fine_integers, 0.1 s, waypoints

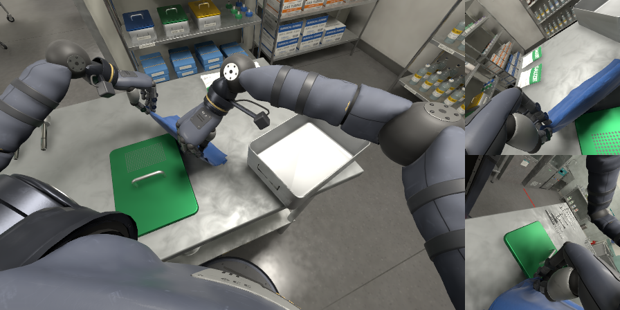R 361 224 103, 5 21 -98, -90 43 5, 0, tips 15 38 125, 22 50 126, 4 49 127, -13 47 121, -28 49 109. L 447 424 107, 2 -1 -100, -90 43 -3, 0, tips 15 -33 124, 22 -46 124, 4 -45 124, -12 -47 122, -28 -49 109. Camera 115 27 540, 51 21 -83, 38 -93 0
36109,22372,10268,-15772,25278,2308,0,1505,3761,12513,2166,5040,12570,437,4917,12656,-1260,4709,12147,-2789,4907,10933,44698,42395,10701,-16664,26454,-328,0,1505,-3274,12364,2170,-4629,12414,403,-4451,12443,-1249,-4705,12199,-2804,-4937,10934

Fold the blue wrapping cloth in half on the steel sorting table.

34834,23011,13774,-15846,25268,2266,80,1592,5347,11990,2040,4203,12282,450,4320,12397,-1249,4828,12202,-2781,4905,10933,42795,43303,14550,-16674,26486,-304,0,1665,-4278,12108,1972,-4135,12186,425,-4277,12296,-1249,-4700,12199,-2796,-4934,10935
